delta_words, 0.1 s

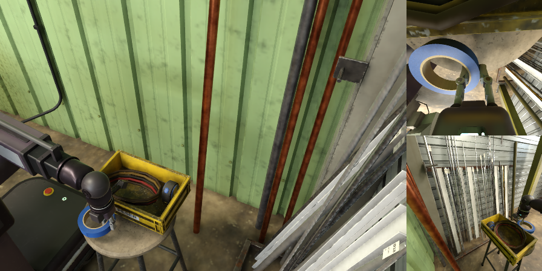R -282 926 581, 1 100 0, 90 -1 -43, 17. Camera 1611, 1 68 73, 100 -1 0

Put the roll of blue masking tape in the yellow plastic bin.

R up 29 tipaway 0 close 17
